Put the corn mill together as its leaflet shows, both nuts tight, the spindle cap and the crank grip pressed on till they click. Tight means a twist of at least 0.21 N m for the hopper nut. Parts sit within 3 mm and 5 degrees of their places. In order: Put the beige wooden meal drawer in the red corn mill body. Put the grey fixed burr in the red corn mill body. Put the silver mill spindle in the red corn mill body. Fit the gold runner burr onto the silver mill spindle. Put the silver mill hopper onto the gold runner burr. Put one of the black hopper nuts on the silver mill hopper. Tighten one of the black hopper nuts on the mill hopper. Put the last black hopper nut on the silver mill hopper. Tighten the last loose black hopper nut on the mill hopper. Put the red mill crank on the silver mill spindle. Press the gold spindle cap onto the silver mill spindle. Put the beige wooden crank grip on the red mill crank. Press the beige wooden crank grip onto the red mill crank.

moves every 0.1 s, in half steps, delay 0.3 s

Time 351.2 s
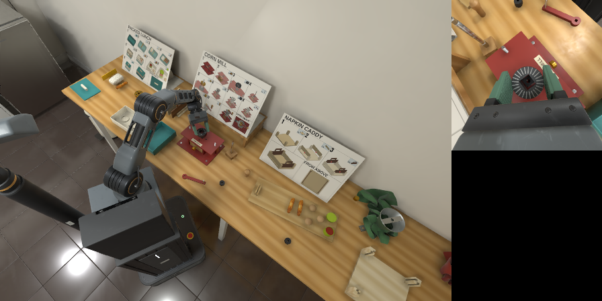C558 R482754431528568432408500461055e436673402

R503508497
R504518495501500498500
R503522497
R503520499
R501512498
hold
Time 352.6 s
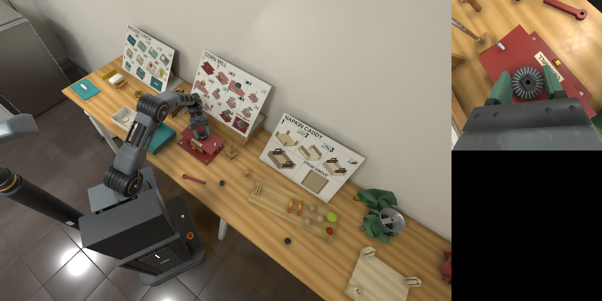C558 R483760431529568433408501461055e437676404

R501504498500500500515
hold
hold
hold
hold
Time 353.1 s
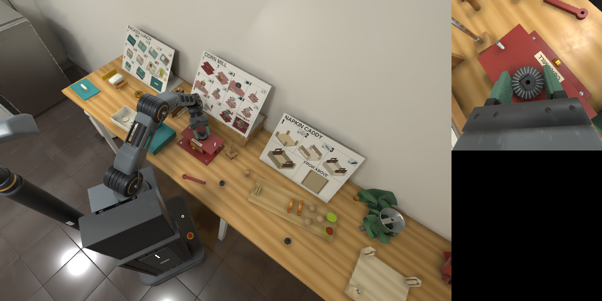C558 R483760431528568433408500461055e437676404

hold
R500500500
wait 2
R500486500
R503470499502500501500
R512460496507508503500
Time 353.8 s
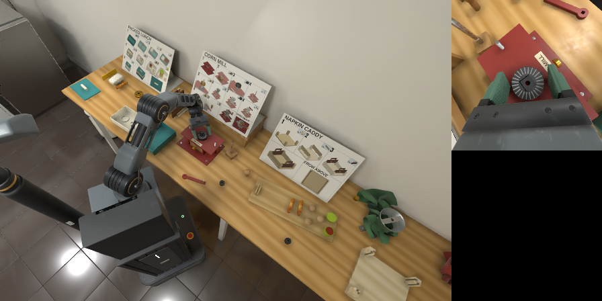C558 R483761430529568433408500461070e437676404

R527458491516516504470
R546464485527526508500
R558468482535534509500
R566466478540536509500
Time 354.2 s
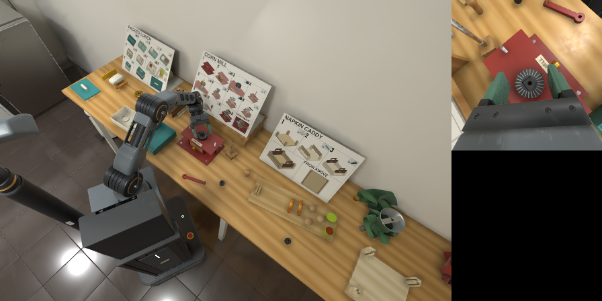C558 R484755430526570434407501463070e437673401

R569462477543536506500
R572456474542536501500
R575450471543536499500
R576448469541534499500
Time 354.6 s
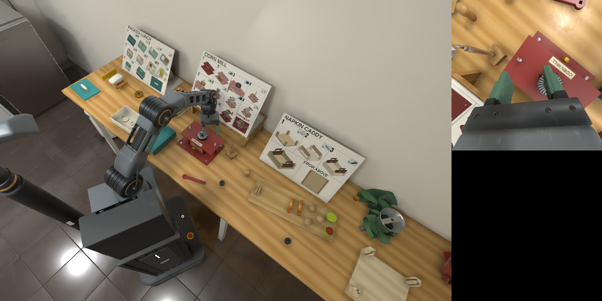C558 R496748426508586449401501486051e444668392

R570452467538530495500
R560468471533524493500
R545490477524518494500
R530520483517512496500
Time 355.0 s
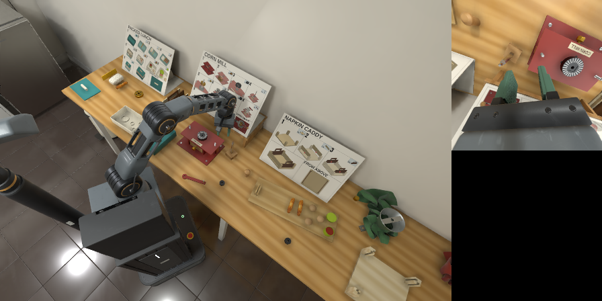C558 R512737420497598479401500514040e450663380

R514542490510508497500
R506544496
R503534499
R500520500
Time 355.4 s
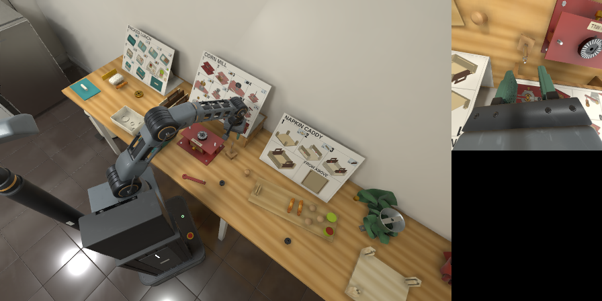C558 R522735415500600499404500528040e453662373

hold
R500500500
R500500500
hold
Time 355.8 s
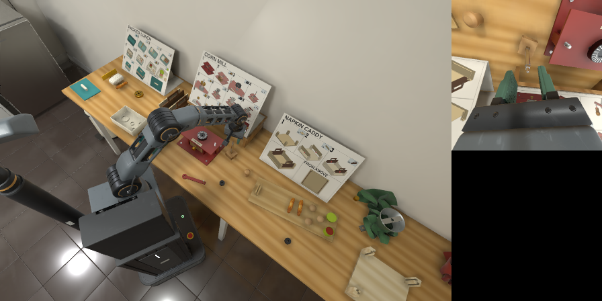C558 R523742414500600500405500530040e455663374

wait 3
R500512500
R499526502500498500500
R499542504
R499548504499498502500
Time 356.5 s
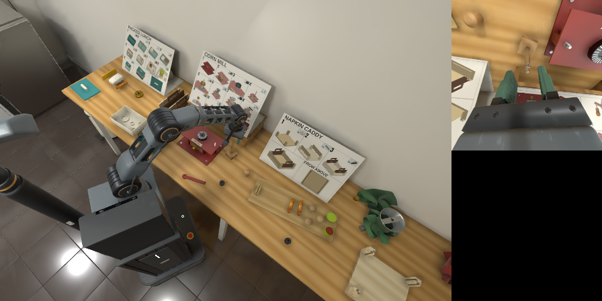C558 R523743414501600500405500530040e455663374

R499550502
R499546502
R500540500
R500530500
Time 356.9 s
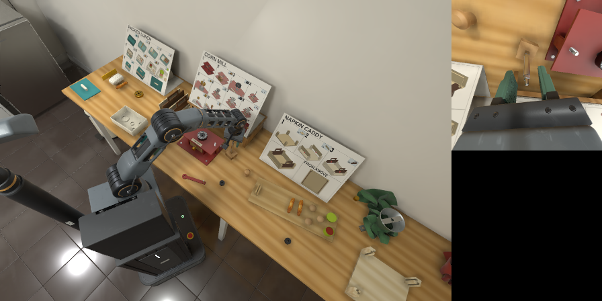C558 R523752415500600500404500529040e457666375

R500516500
R500504500
hold
R500500500500500500460
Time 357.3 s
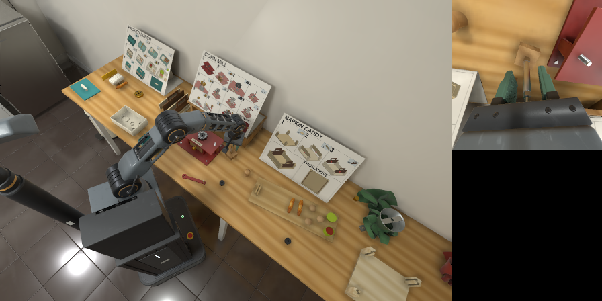C558 R523760415499600500404500529040e459669377

hold
hold
hold
hold
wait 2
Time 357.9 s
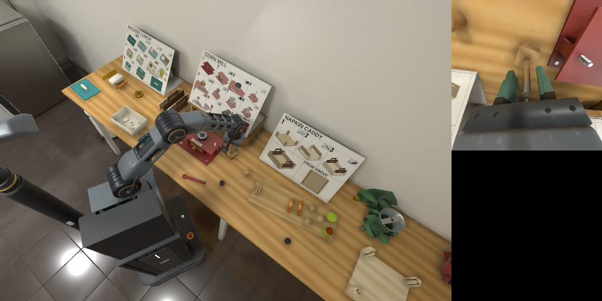C558 R523760415500600500404500529030e459670377

hold
R500498500
R500488500
R500474500
R498458499
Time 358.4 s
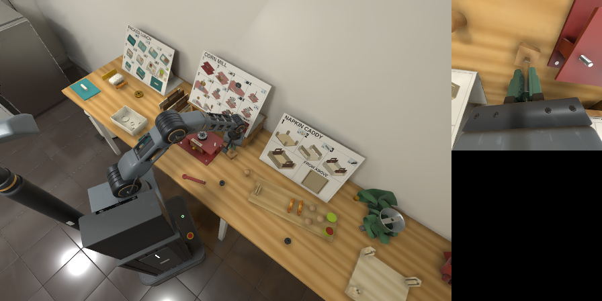C558 R523760415500600500404500529011e459670377

R498446499
R500452500
R500468500
R500486500
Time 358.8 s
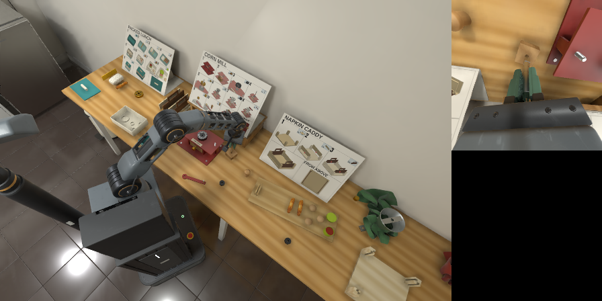C558 R523755415500600500404500529011e458668376

hold
hold
hold
hold
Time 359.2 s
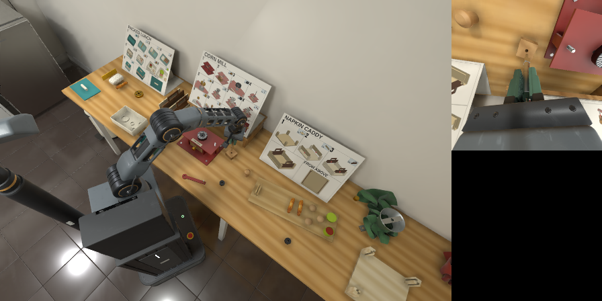C558 R523748415500600500404500529011e456665375

R500486500
R497472503
R488464510500498500500
R474462518500496500500
R452466531500494500500
R429474541500492500500
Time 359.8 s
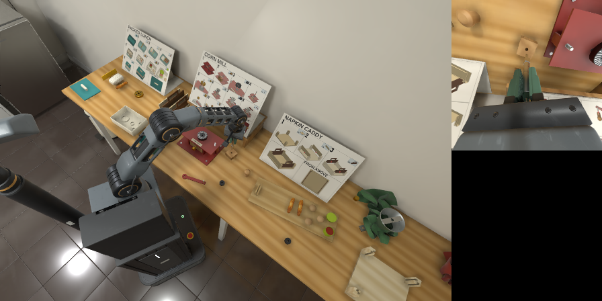C558 R523745415500600500404500529011e455664374

R413480548500490500500
R403484547500490500500
R401488542502490501500
R400490537502490501500
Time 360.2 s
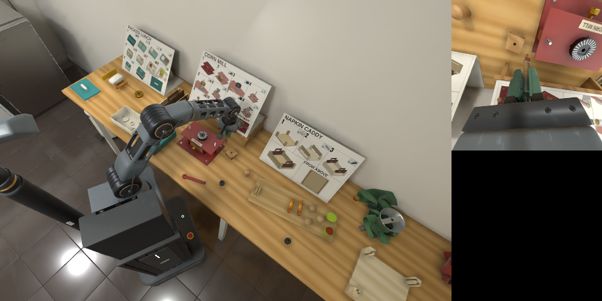C558 R513738421500600500403500524011e448659375

R415496526500490500500
R434502516500492500500
R460508509
R481512504501498503500
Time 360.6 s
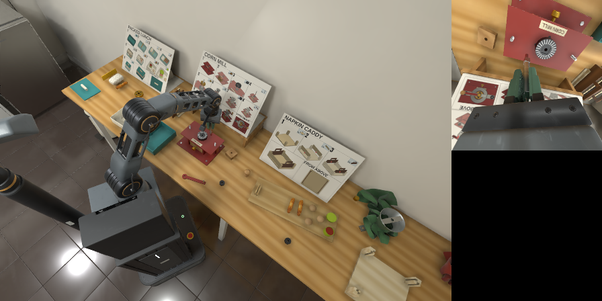C558 R491735431501600501401500517011e436653375

R496508500
hold
hold
hold
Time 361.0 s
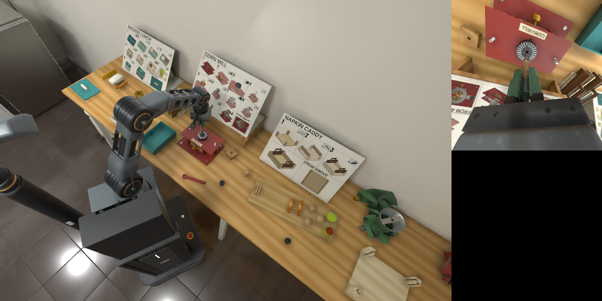C558 R481736433500600501401500513011e432651374

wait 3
R500510500
R500522500
R502524501
R502520501
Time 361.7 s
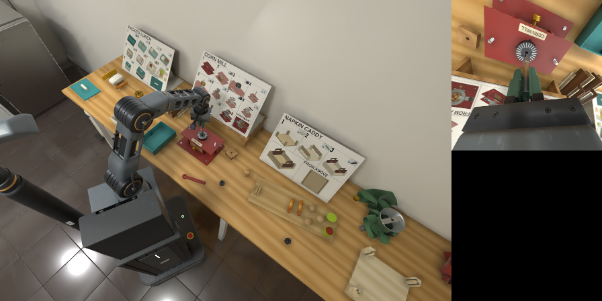C558 R481737433500600501401500513011e432651374

R500510500501500498500
hold
hold
hold
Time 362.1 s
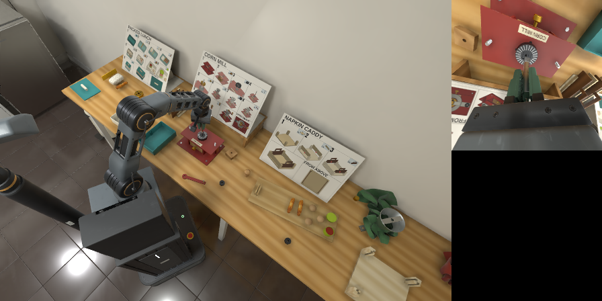C558 R482742433500600501401500513011e433652376

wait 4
R501500503
hold
hold
hold
R500508500
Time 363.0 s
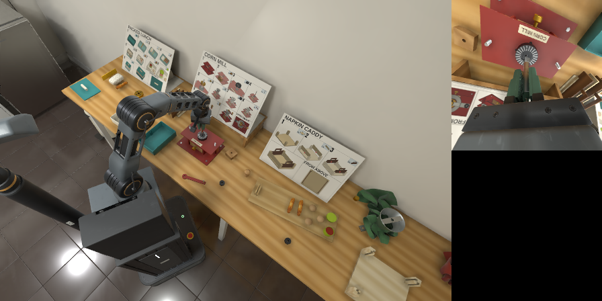C558 R482742433500600501401500513011e433652376

R502516501
R502520501
R502516501
hold
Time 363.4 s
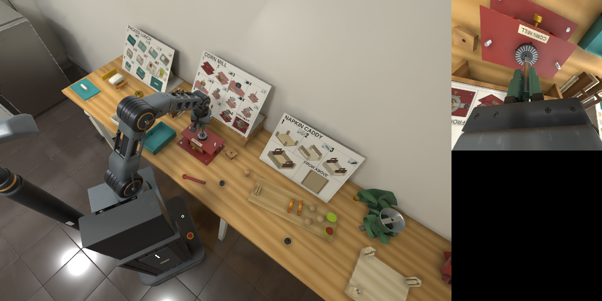C558 R482743433500600501401500513011e433652376

hold
hold
R502502501501500498529
hold
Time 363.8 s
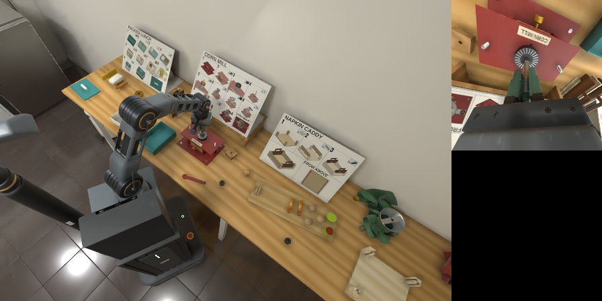C558 R482746433500600501401500513011e434653377

hold
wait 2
R498500499500500500500
hold
hold
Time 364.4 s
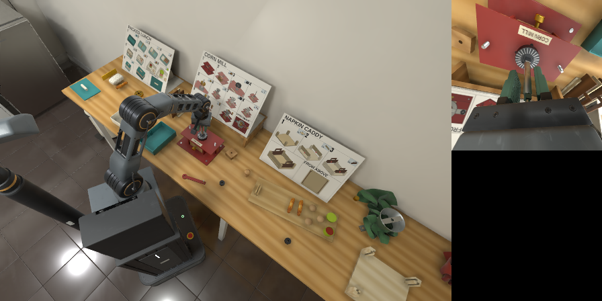C558 R482746433501600501401500513032e434653377

hold
hold
hold
hold
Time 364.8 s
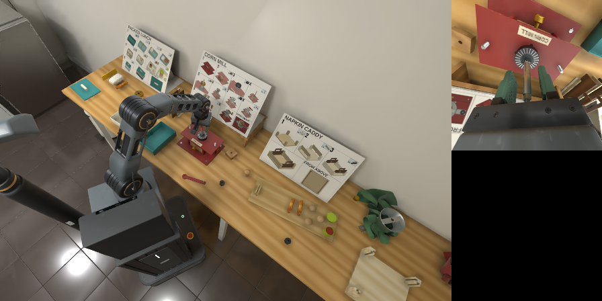C558 R482746433500600501401500513040e434653377

R500484500
R500466500
R499448504501496498500
R494442515499490497500
R482454536498476493500
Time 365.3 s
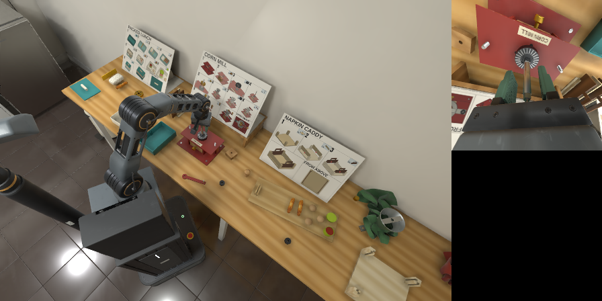C558 R482745433500600501401500513040e434653377

R471470555500464489534
R459484570501454485500
R449494577502448484500
R442498581502446484500
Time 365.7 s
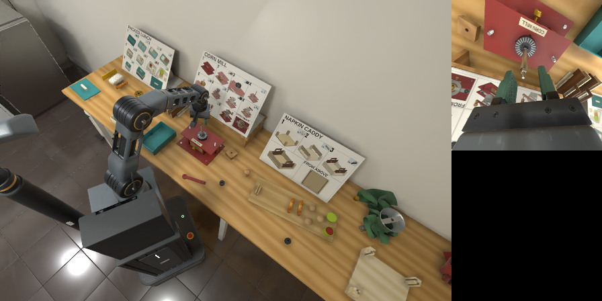C558 R480734437503600501400503503040e430651375

R437496581502444484500
R432494579502444484500
R428494577503446482500
R422496575503446482500
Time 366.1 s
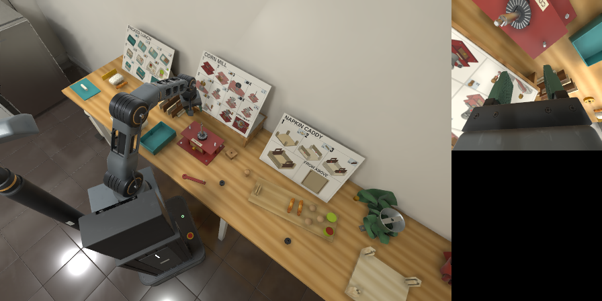C558 R469731453514599505407515466062e426652381

R420496575503446482500
R422500575501448479500
R425506580503448475500
R428512584504452474500
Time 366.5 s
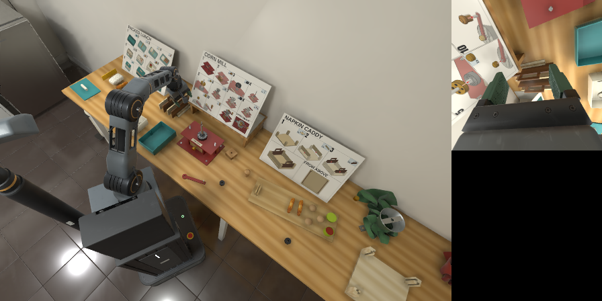C558 R453730471524596514432527431074e419654387

R428516588504454472500
R429522586503454469500
R428526584504456467500
R426530577504458467500
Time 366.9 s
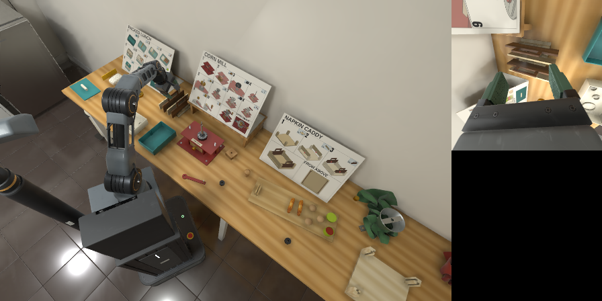C558 R439731486532592525465535413074e412659395

R422532569501456468500
R422536560499454468500
R421536551498454467500
R416540545498454467500
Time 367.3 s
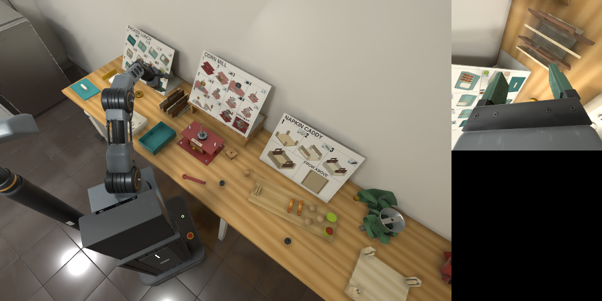C558 R421737507542581541510541409074e404670406

R417540539496454466500
R415540532496454466500
R411542526496454466500
R410546522498456467500
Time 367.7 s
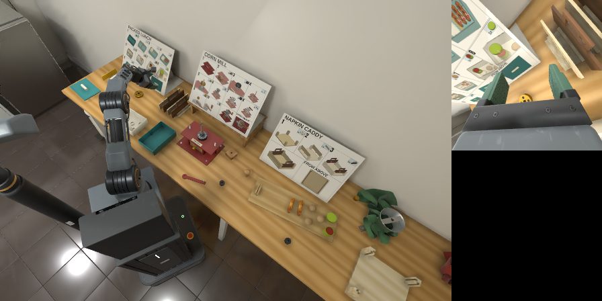C558 R402745519545571554550531419074e395681413

R415548515499460470500
R434554509498470476500
R457556505499482485500
R481550504500490494500
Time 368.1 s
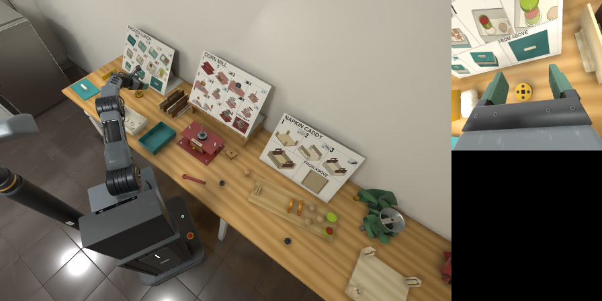C558 R383754525541562567580511441074e386692416

R495538502
R502522501
hold
hold
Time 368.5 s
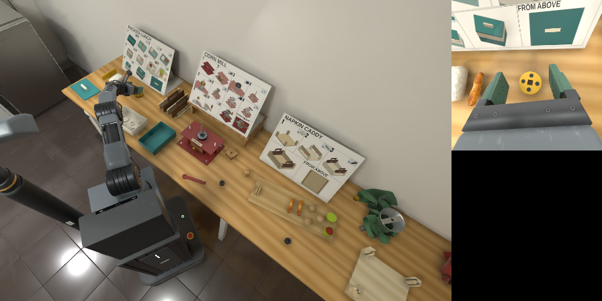C558 R372765526537557573589500454074e381702418

hold
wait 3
R502508501500504500500
R504516501500506500500
R501528503500506500500
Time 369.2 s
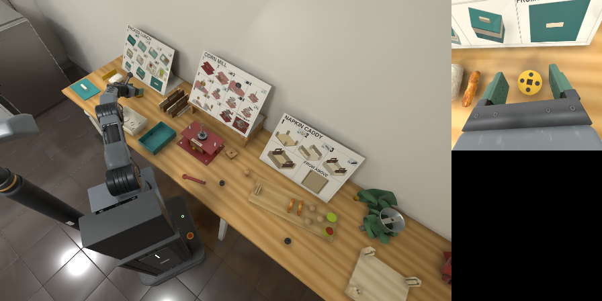C558 R373768526537558573589500455074e381703418

R501532503501506498500
R502530501
R500522500
R500512500
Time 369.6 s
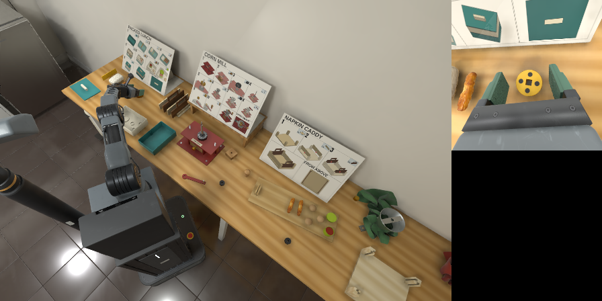C558 R373771527540558572587500452074e380708419

hold
hold
R502500501499500502460
R500500500499500502460
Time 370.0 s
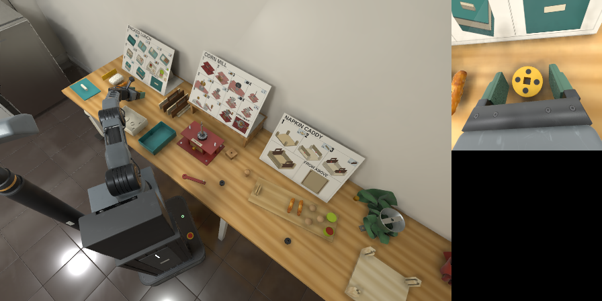C558 R373777527541557571587499450074e380713419

R500500500500500500460
hold
R500500500500500500460
R500500500500500500460
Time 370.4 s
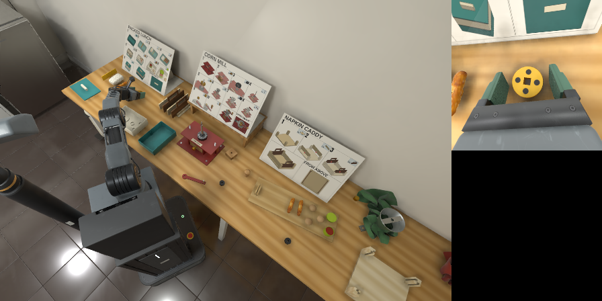C558 R373777527541558571587500450074e380713419

R500500500500500500490
R500500500500500500490
R500498500500500500490
R500488500
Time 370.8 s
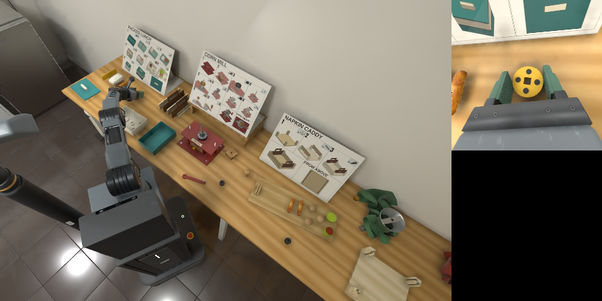C558 R373777527541557571587500450055e380713419

R500476500
R502454501
R501442498
R501450498
R500468500
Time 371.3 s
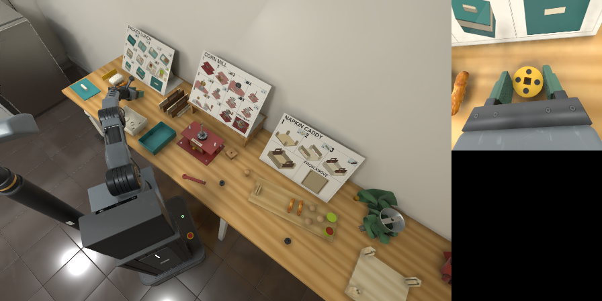C558 R373775527541557571587500450055e380711419

R500486500
hold
hold
hold
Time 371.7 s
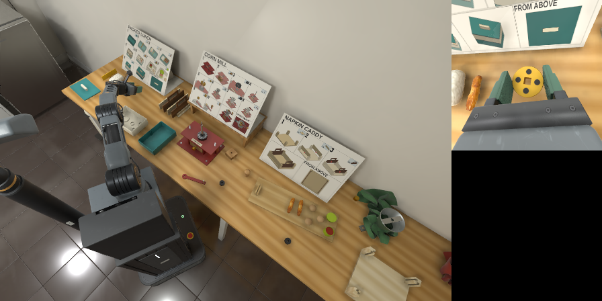C558 R373765527541558571587500450055e380704418

hold
R500498500
hold
R500490500
R507480498502504501500
R542462490501520509500
R579450479499534515500
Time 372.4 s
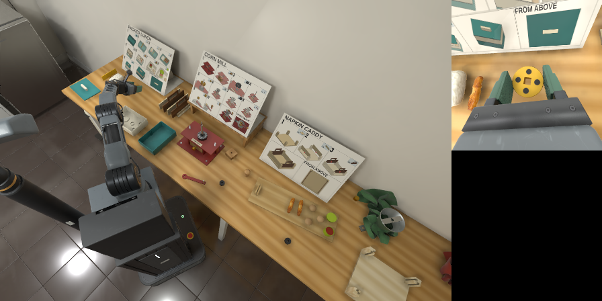C558 R373764527541557571587500450055e380704418

R596442468499544519500
R599442458499548519500
R598444451497548518500
R595448446498546516500
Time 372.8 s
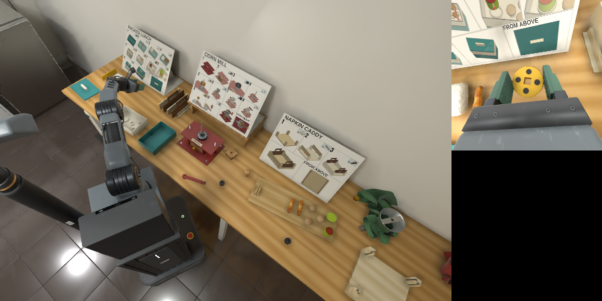C558 R382757525547560565579505439055e384697417

R592448439499546515500
R589450433499546515500
R588454431498544512500
R590458427496542509500
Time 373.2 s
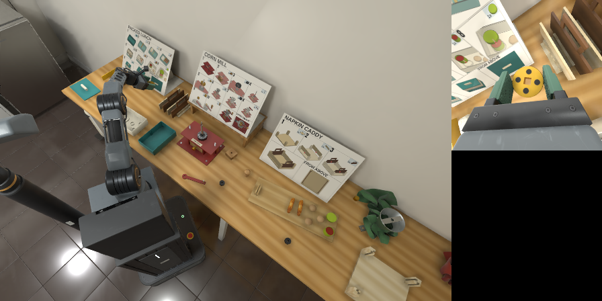C558 R403746515557568546552513416055e392683414

R587462424496540505500
R586464421497538503500
R586466419496536500500
R585470417494534498500
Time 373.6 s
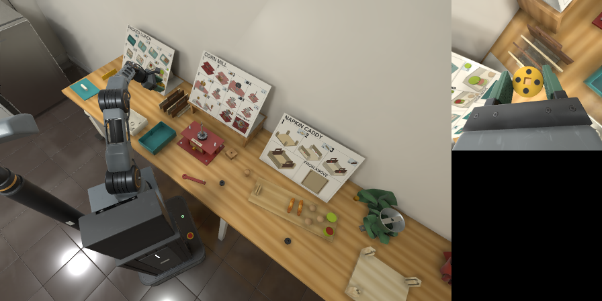C558 R420737502562573528525516404055e400671407

R583474416494530498500
R582476413493528495500
R583480412493526491500
R582482413491522490500
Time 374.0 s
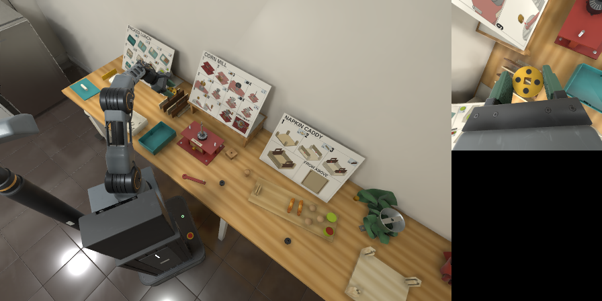C558 R439730484566575508497513401055e408662400

R580484413490520488500
R579484410488518487500
R578486408488514487500
R574488406488512487500
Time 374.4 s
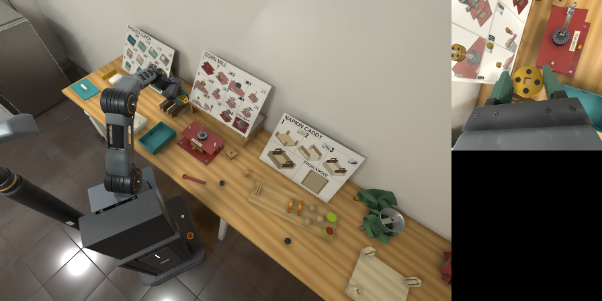C558 R459725463569571489476509403055e414656391

R562492415488512487500
R545498432489510489500
R527506457492506493500
R512510479
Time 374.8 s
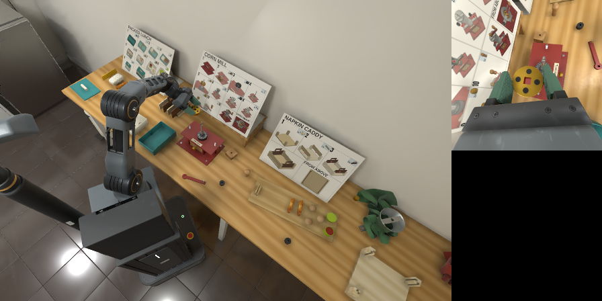C558 R475722446574564477467504406055e418652383

R503508493
hold
hold
hold
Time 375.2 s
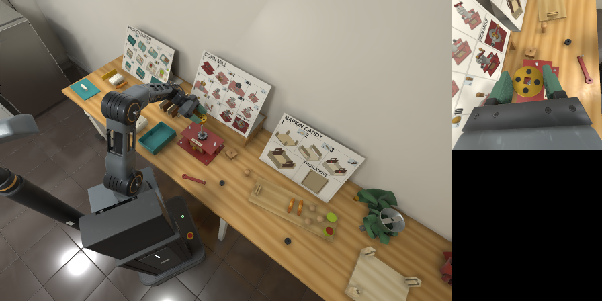C558 R483723433576557469462500408055e420650380

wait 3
R500510500
R498522499499498497500
R500532500
R499538502
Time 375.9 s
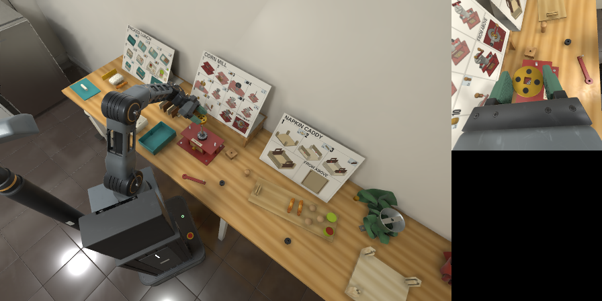C558 R483724432576557469462500408055e420651380

R500534500
R498522499
hold
hold
